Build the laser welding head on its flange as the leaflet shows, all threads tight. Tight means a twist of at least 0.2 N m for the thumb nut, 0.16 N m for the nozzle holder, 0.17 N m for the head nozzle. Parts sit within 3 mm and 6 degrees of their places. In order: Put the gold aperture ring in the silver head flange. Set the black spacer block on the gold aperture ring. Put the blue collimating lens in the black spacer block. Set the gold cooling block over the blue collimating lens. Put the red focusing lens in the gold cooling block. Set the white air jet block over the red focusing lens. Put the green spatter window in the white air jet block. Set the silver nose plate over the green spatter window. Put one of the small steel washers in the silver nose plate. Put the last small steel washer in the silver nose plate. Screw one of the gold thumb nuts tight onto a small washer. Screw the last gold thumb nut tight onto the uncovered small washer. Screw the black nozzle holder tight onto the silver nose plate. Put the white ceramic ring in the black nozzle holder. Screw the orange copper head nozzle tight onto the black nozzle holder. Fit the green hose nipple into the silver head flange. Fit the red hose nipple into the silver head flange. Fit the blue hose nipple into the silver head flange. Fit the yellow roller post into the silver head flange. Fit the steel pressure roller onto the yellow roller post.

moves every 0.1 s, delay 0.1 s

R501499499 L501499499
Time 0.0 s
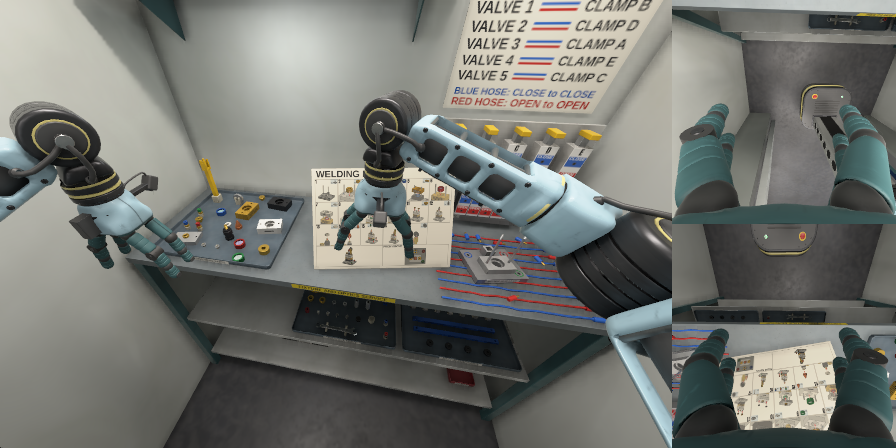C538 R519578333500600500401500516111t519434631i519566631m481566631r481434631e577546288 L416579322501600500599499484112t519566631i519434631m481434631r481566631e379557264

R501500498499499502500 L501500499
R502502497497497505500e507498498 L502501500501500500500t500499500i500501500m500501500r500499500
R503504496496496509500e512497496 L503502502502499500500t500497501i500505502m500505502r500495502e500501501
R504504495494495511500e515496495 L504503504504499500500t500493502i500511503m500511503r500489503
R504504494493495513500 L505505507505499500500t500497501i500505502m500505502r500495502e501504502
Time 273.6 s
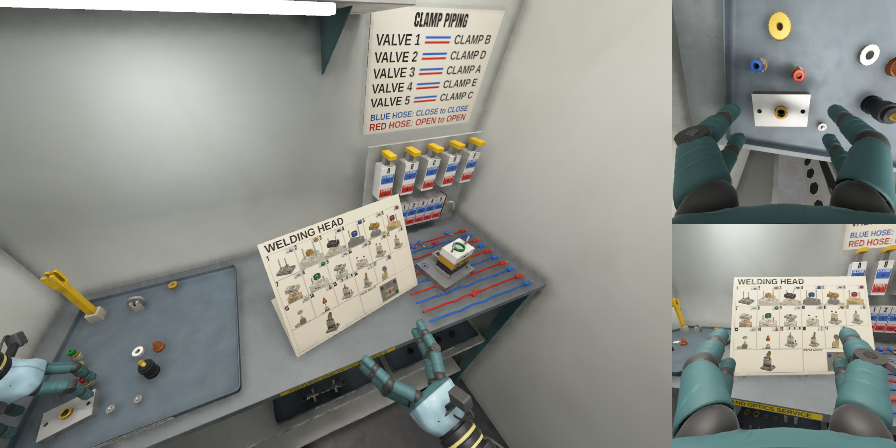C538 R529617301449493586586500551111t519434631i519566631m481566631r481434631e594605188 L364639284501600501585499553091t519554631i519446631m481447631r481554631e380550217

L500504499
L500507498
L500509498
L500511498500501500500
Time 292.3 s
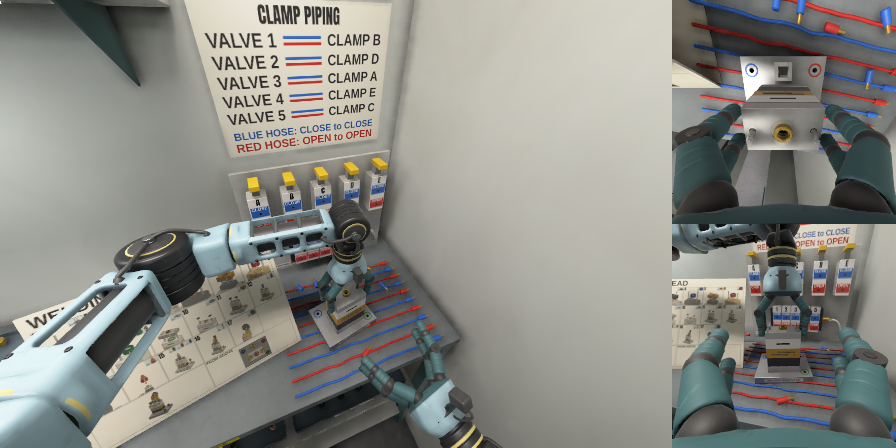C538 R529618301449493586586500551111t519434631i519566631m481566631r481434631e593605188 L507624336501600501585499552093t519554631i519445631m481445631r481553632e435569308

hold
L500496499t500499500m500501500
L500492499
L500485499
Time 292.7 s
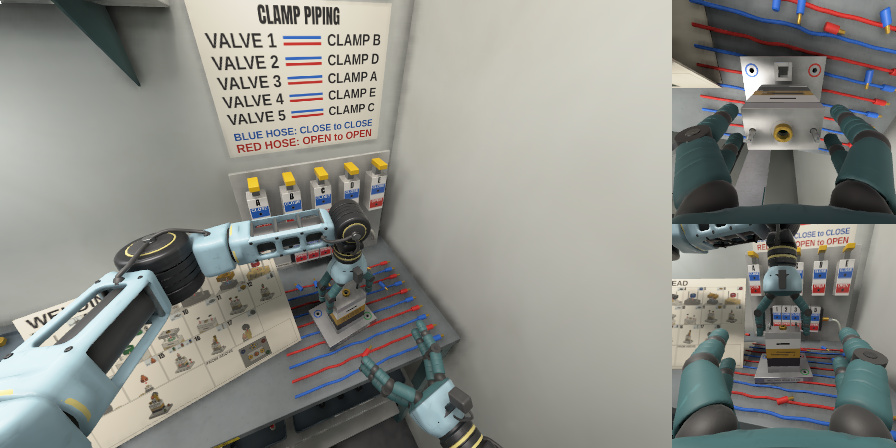C538 R529618301449493586586500551111t519434631i519566631m481566631r481434631e593605188 L507623336501600501585499552095t519556631i519444631m481444631r481556632e435569308

L500478498
L497472496t500494501i500509501m500509501r500492501
L493469492t500495500i500504500m500504500r500496500
L487469486i500504500m500504500
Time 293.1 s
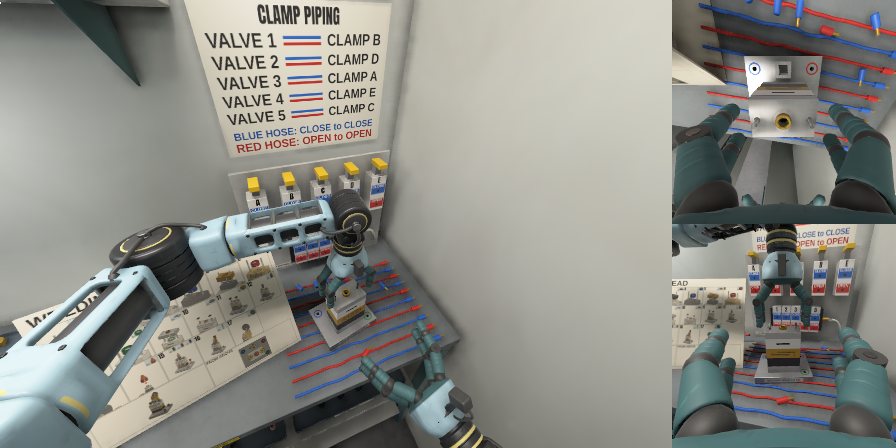C538 R529618301449493586586500551111t519434631i519566631m481566631r481434631e593605188 L507615335501600502585498552086t519552632i519449632m481449632r481552632e434566309

L481470480t500491499i500509499m500508499r500492499
L476472475t500498500i500504500m500504500r500497500
L473473473t500489500i500517500m500517500r500483500
L472475472t500495500i500508500m500508500r500492500
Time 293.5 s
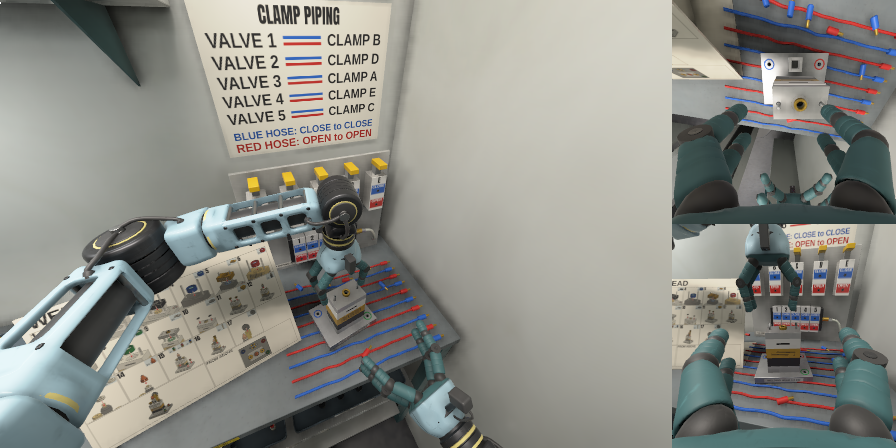C538 R529618301449493586586500551111t519434631i519566631m481566631r481434631e594605188 L500606329501600502586498552073t519546631i519456632m481456632r481545632e427563308

L473477472t500489500i500511500m500511500r500490500
L473478472t500489500i500504499m500504499r500491499e474489492
L475479473t500488500i500510500m500510500r500490500e474482491
Re500500500 L477480477499499501500t500495500i500505500m500505500r500495500
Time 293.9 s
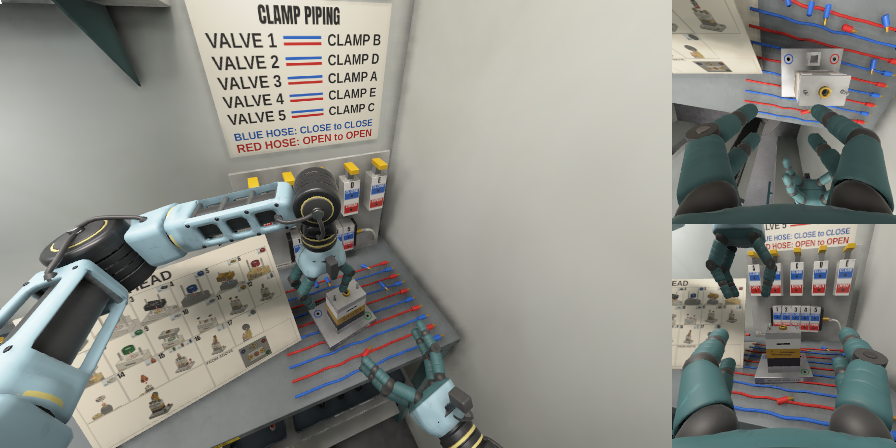C538 R529618301449493586586500551111t519434631i519566631m481566631r481434631e594605188 L492599320501600502585498552049t519532631i519466631m481466631r481533631e418560305

L481483481t500495500i500505500m500505500r500495500e482486492
Re500504500 L485486485t500496500i500505500m500506500r500494500
L489489489t500492499i500511498m500511498r500489498e490492495
Re500505499 Lt500484495i500525492m500525492r500476492
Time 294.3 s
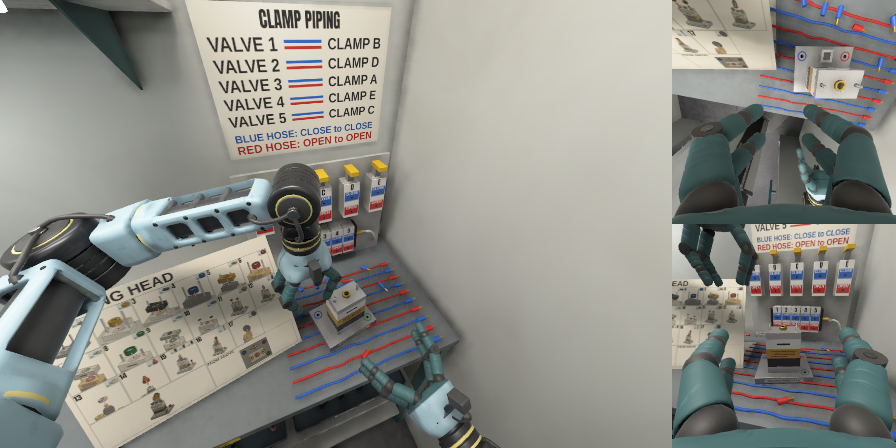C538 R529619301449493586586500551111t519434631i519566631m481566631r481434631e594606188 L487595315501600502585498552032t519524631i519476631m481476631r481524631e413558303

L497496496500500500500t500495499i500507498m500508498r500492498
Lt500504501i500494501m500494501r500505501
Li500488504
hold
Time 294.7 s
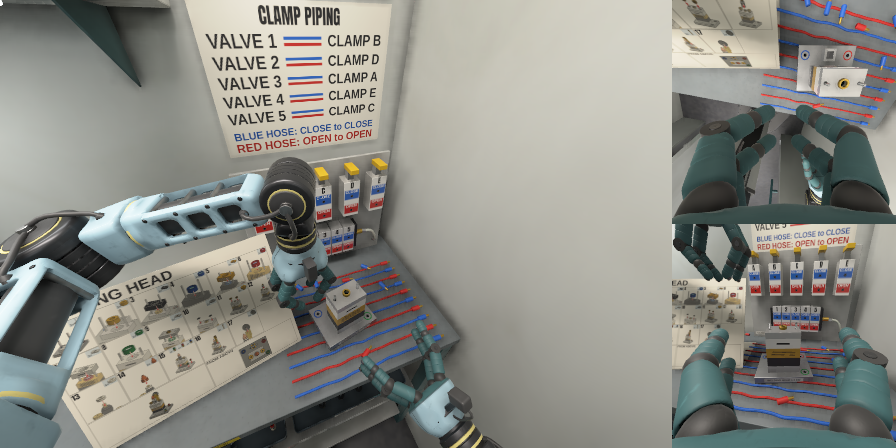C538 R529618301449493586586500551111t519434631i519566631m481566631r481434631e593605188 L487594315501600502585498553029t519523631i519478630m481478630r481521630e413557303

Lm500496501
Lt500501500
hold
B498503500
B492509500
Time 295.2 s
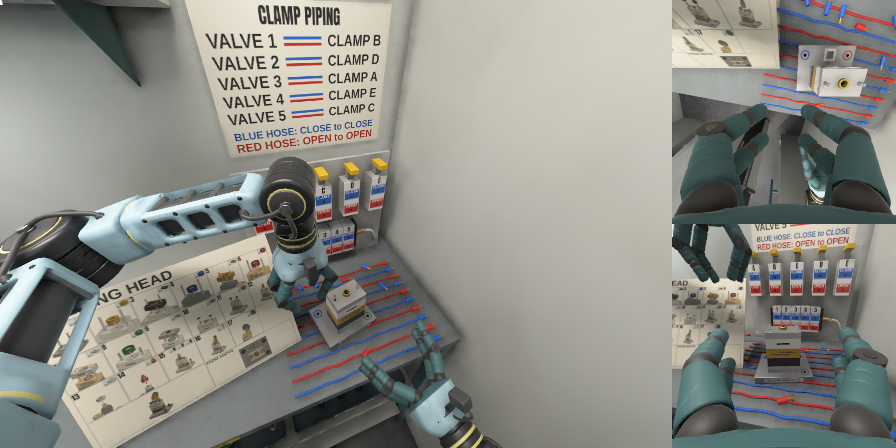C538 R529618301449493586586500551111t519434631i519566631m481566631r481434631e593605187 L486594315501600502585499552034t519525631i519475631m481475631r481525631e412557303

L498499498 B484519500
B476528500
B469536500
B464543500
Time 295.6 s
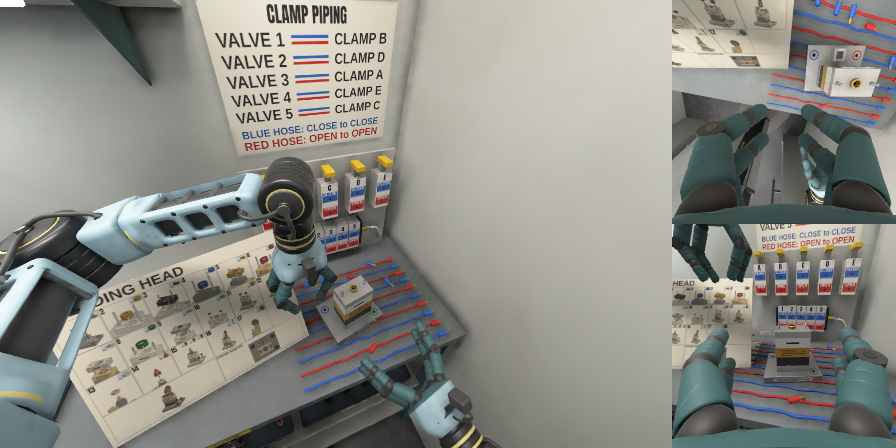C538 R528618300449493586586500551111t519434631i519566631m481566631r481434631e589605185 L486594314500600502585499553034t519525631i519475631m481475631r481525631e408556300

B460548500
B458550500
B457550500
B458549500
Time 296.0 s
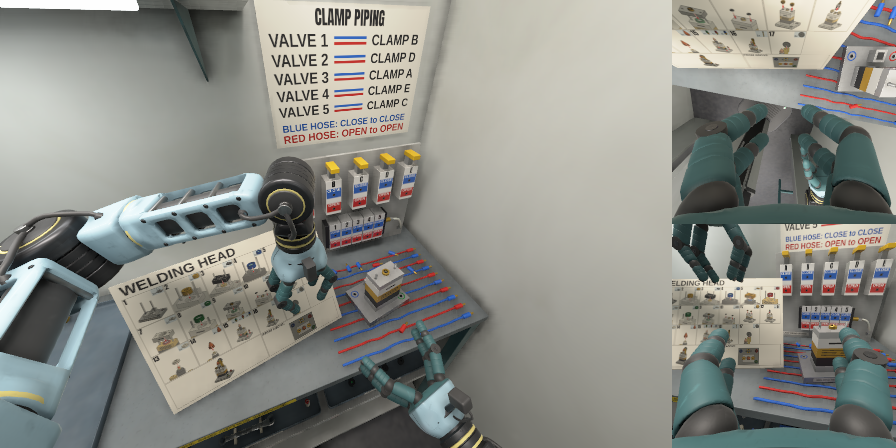C538 R529618301449493586586500551111t519434631i519566631m481566631r481434631e591605186 L486594314501600502585498552034t519525631i519475631m481475631r481525631e410557301

B461546500
B465541500
B471534500
B478526499
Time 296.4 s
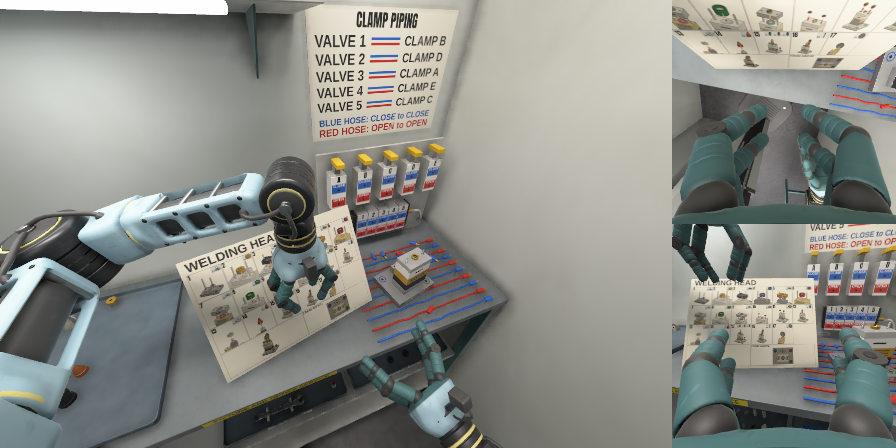C538 R530618301449493586586500551111t519434631i519566631m481566631r481434631e593605187 L487594315501600502585498552034t519525631i519475631m481475631r481525631e412557303

B485517499
B493508500
hold
hold
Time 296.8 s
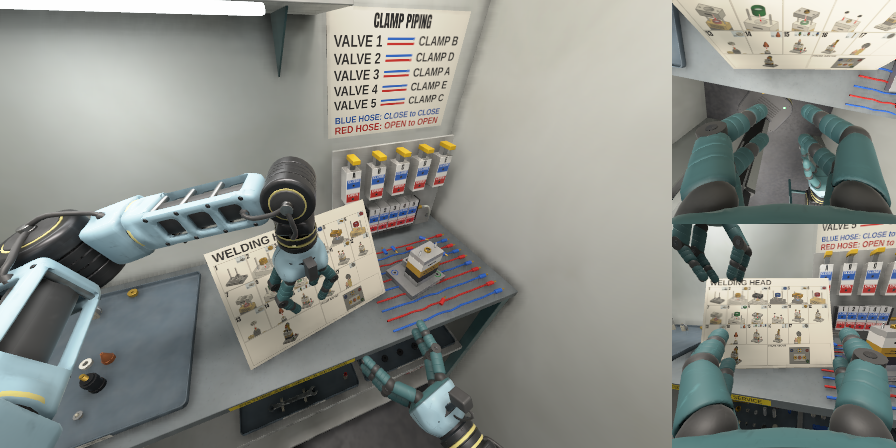C538 R530618301449493586586500551111t519434631i519566631m481566631r481434631e595605189 L487594315501600502585498552034t519525631i519475631m481475631r481525631e414557304

hold
hold
hold
hold
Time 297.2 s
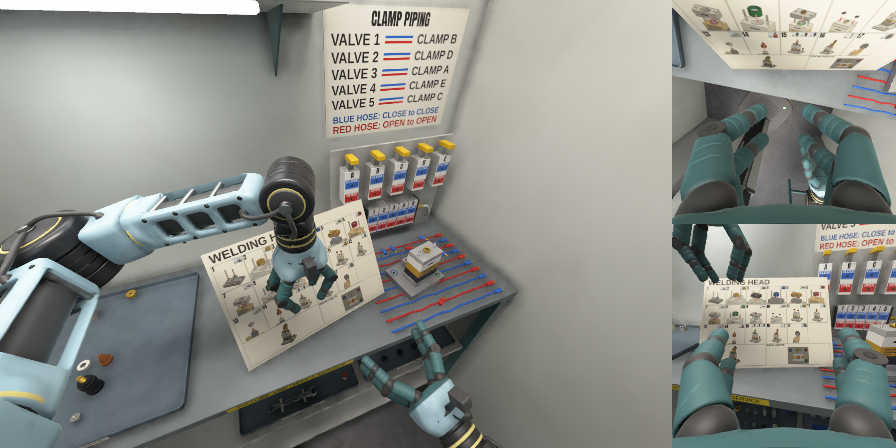C538 R529618301449493586586500551111t519434631i519566631m481566631r481434631e593605187 L486594315501600502585498553034t519525631i519475631m481475631r481525631e413557303

hold
hold
L495500498
L489500496i500501499
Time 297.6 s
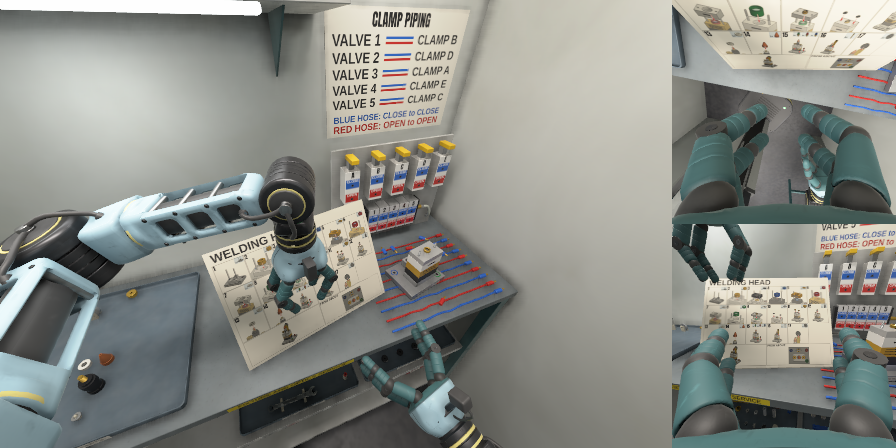C538 R529618301449493586586500551111t519434631i519566631m481566631r481434631e593605188 L486594315501600502585498552034t519525631i519475631m481475631r481525631e412557303

L479500493500499500500t500499500i500500499m500501500
L471501490i500501500
L462501487500498500500t500496499i500507499m500507499r500494499
L456501485500498500500t500498500i500502500m500502500r500498500
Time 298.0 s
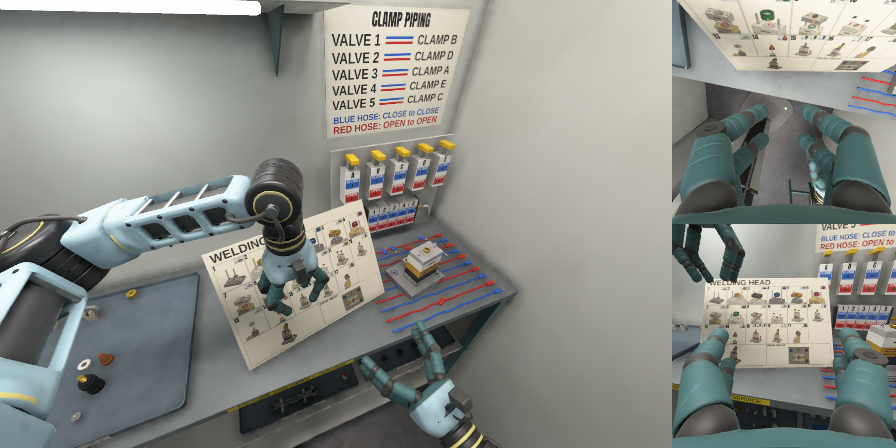C538 R529618301449493586586500551111t519434631i519566631m481566631r481434631e594605188 L479594312501600502585498553031t519524631i519477631m481476631r481524631e405557298

L450501484500498500500t500494499i500508498m500508498r500492498
L446501483500498501500t500501501i500499501m500499501r500501501
L443500482499497501500t500497499i500506499m500506499r500495499
L442500481499497501500t500501501i500498501m500499501r500502501
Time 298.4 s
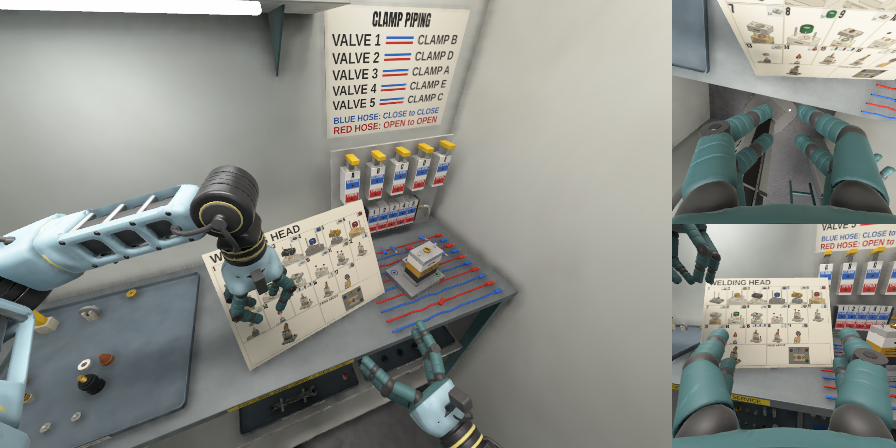C538 R529618301449493586586500551111t519434631i519566631m481566631r481434631e594605188 L465594308501600503583497555024t519521631i519481630m481480630r481520630e391557286

L443502481t500496499i500504499m500504499r500496499
L444504482499498501500t500500501i500497501m500498501r500502501
L445509484500498501500
L446514484500498501500
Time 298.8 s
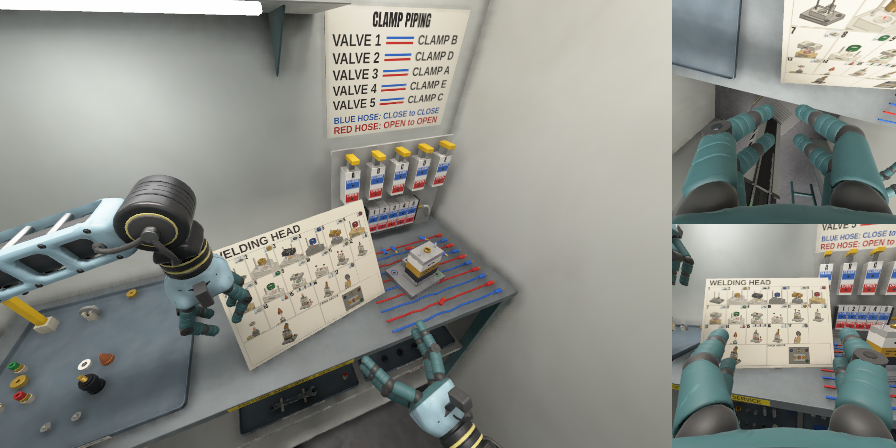C538 R529618301449493586586500551111t519434631i519566631m481566631r481434631e594605188 L447595303501600502582498557022t519520631i519482630m481481630r481519630e379556265

L448518485500498501500t500501500
L449521485499498501500m500499500
L449522486500498501500e496492434
L449523485500498500500
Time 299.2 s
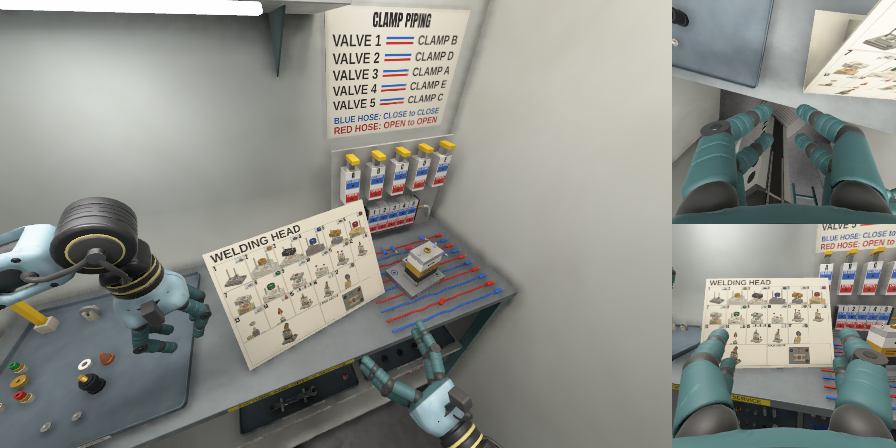C538 R529618301449493586586500551111t519434631i519566631m481566631r481434631e594605188 L429602298501600502581498559025t519521631i519479631m481480631r481521631e375552244

L449523484500498500500
L448522484500498501500
L448523483500498501500e511492451
L448523483500498501500
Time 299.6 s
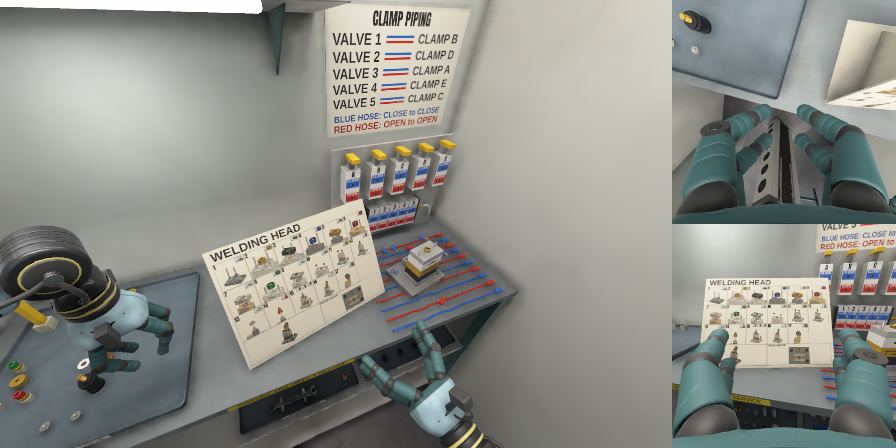C538 R529617301449493586586500551111t519434631i519566631m481566631r481434631e594605188 L415608295502600502579498561025t519521631i519479631m481479631r481521631e377549226

L450525483500498501500
L451527483500498501500
L453528482501498501500
L453529481501498501500e510497478
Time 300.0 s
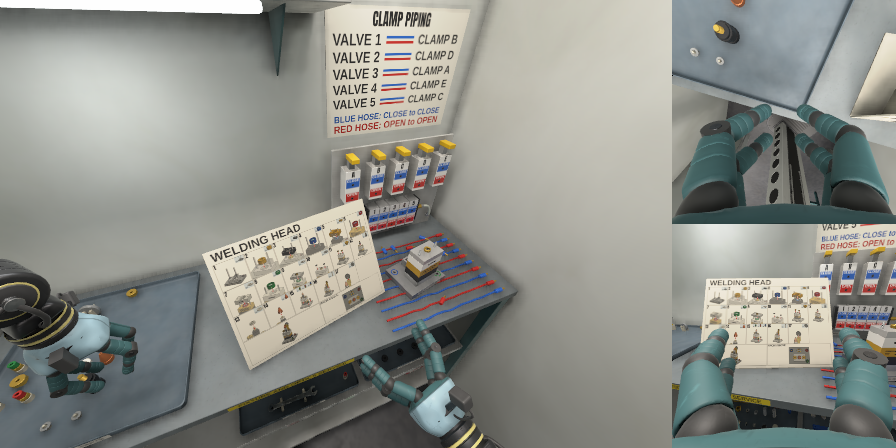C538 R529617301449493586586500551111t519434631i519566631m481566631r481434631e594605188 L399616290501600502578498562025t519521631i519479631m481479631r481521631e381547215

L453529481500498501500
L454529481500498501500
L454529482500498501500
L455529483500498501500e503503494
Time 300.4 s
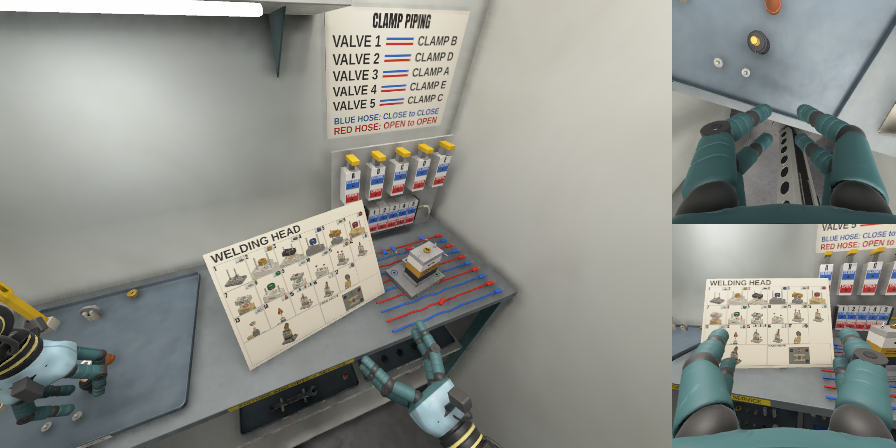C538 R529618301449493586586500551111t519434631i519566631m481566631r481434631e594605188 L382628283502600502577498564025t519521631i519479631m481479631r481521631e383547211

L461532486
L469535490500499501500
L480536495
L488535498
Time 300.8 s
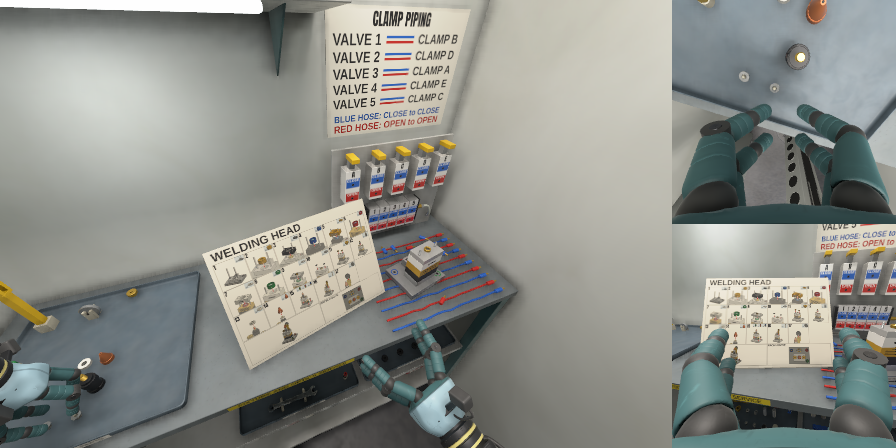C538 R529617301449493586586500551111t519434631i519566631m481566631r481434631e594605188 L371637280501600502576498565025t519521631i519479631m481479631r481521631e382548212

L495529500e493508512
L498521501
L500512501
hold
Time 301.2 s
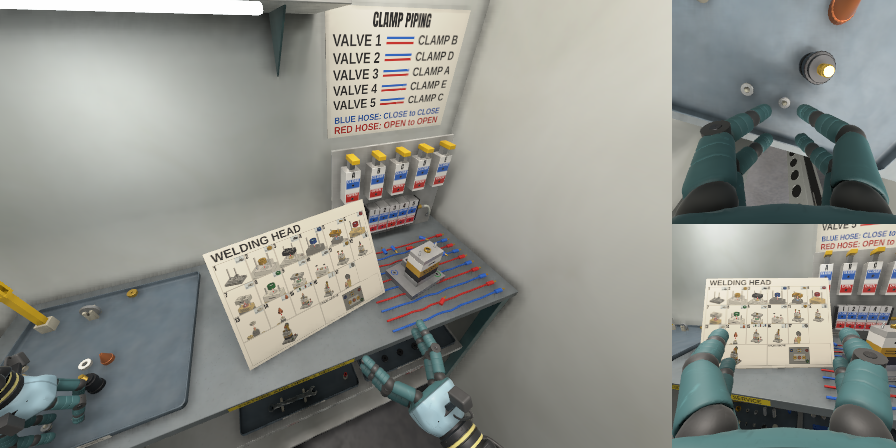C538 R529618301449493586586500551111t519434631i519566631m481566631r481434631e594605188 L370646280501600502576498565025t519521631i519479631m481479631r481521631e381551215

L501502500
hold
hold
hold
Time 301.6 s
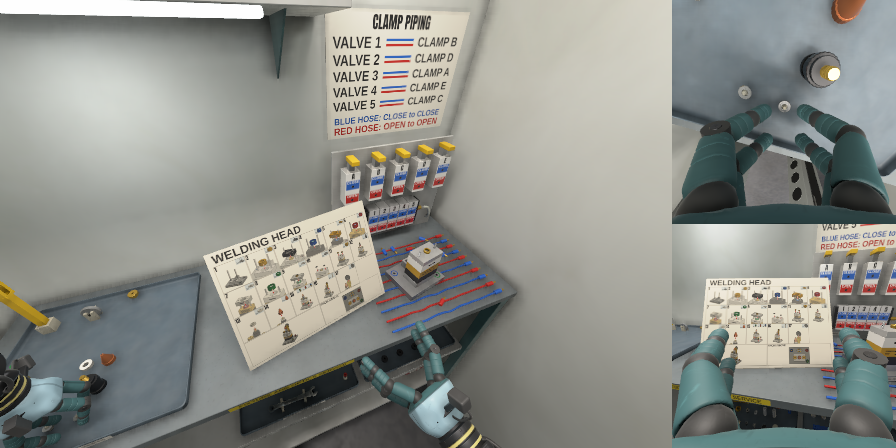C538 R529619301449493586586500551111t519434631i519566631m481566631r481434631e594606188 L369648280501600502576498565025t519521631i519479631m481479631r481521631e380552216

hold
hold
L502499500
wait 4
L502500500
L502500499
L502501499
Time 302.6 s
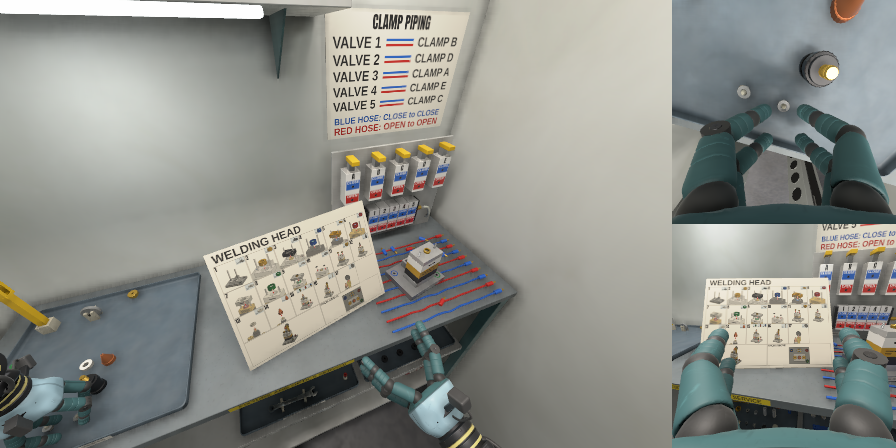C538 R529619301449493586586500551111t519434631i519566631m481566631r481434631e594606188 L370648280501600502576498565025t519521631i519479631m481479631r481521631e380552216

L502503498
L503504498
L503505498499500500500
L503505498
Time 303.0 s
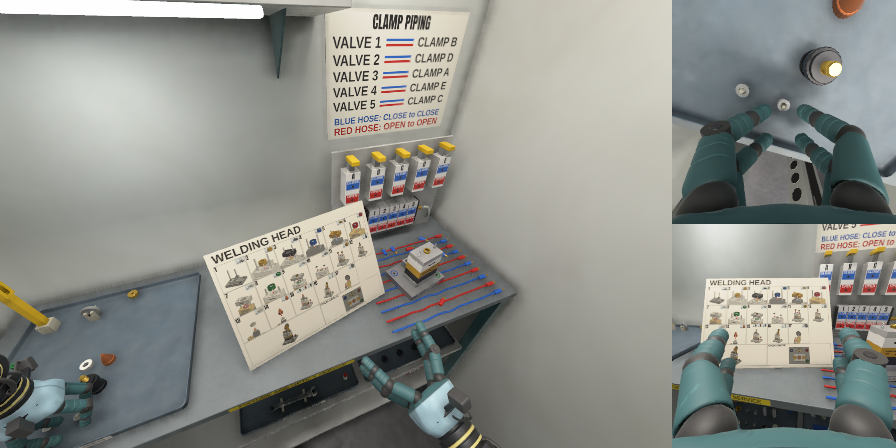C538 R529619301449493586586500551111t519434631i519566631m481566631r481434631e594606188 L370649279501600502576498565025t519521631i519479631m481479631r481521631e380552216

L503506498
L503506498
L502506498
L502506499
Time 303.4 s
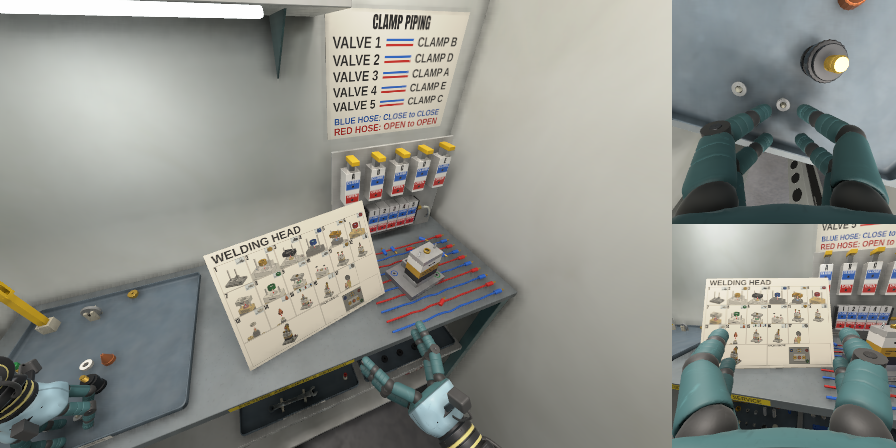C538 R529619301449493586586500551111t519434631i519566631m481566631r481434631e594606188 L371651279501600501576499565025t519521631i519479631m481479631r481521631e380552217

L501505500
L501505500
hold
L501502500
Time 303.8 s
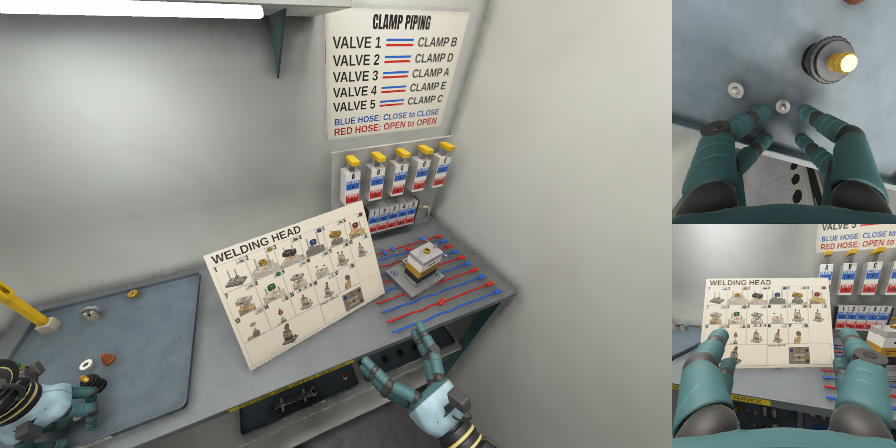C538 R529619301449493586586500551111t519434631i519566631m481566631r481434631e594606188 L371653279501600501576499565025t519521631i519479631m481479631r481521631e380552218

L501501500
L501501500
L501501501
hold
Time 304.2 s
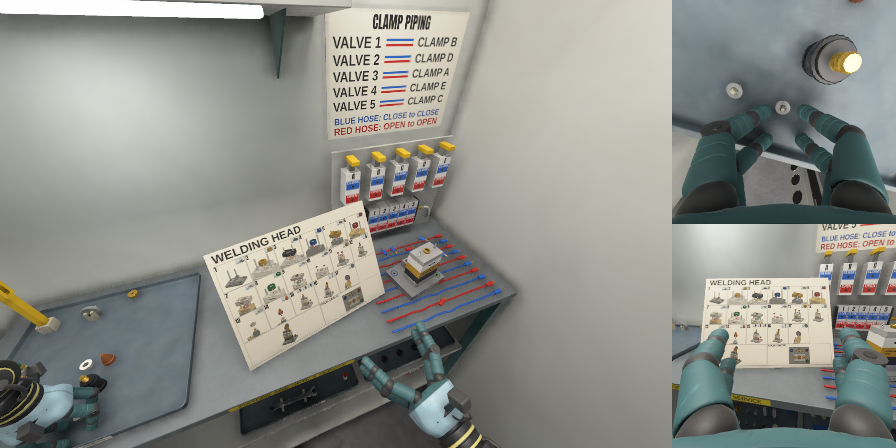C538 R529619301449493586586500551111t519434631i519566631m481566631r481434631e594606188 L371653279501600501576499565025t519521631i519479631m481479631r481521631e379552218

L501501500
hold
L501501499
hold
L501499500
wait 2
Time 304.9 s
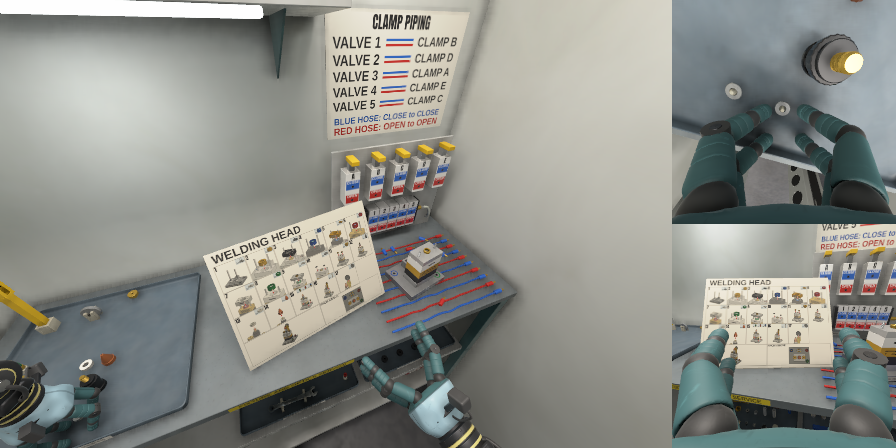C538 R529619301449493586586500551111t519434631i519566631m481566631r481434631e594606188 L371654279501600501576499565025t519521631i519479631m481480631r481521631e379552219

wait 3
L500500500t500499500r500499500
L499500500
Li500501500m500501500
L498500500
hold
hold
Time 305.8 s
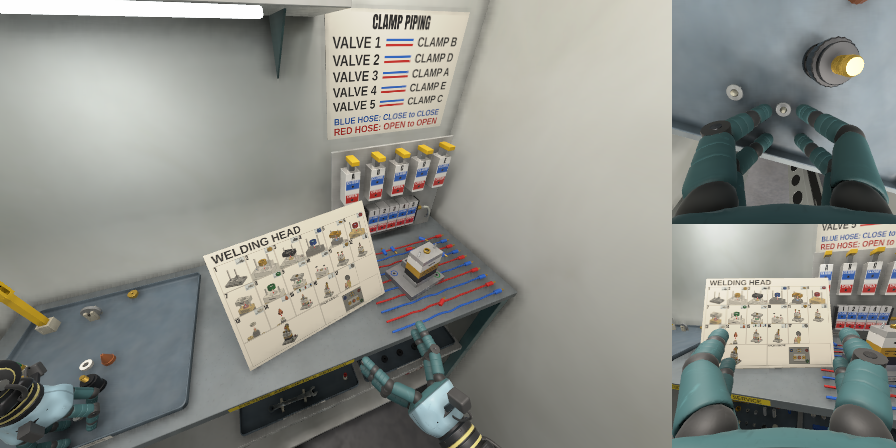C538 R529619301449493586586500551111t519434631i519566631m481566631r481434631e594606188 L371654279501600501576499565023t519520631i519480631m481480631r481520631e379552219

L500500501
Lt500495500i500505500m500505500r500495500
hold
L500500500t500495500
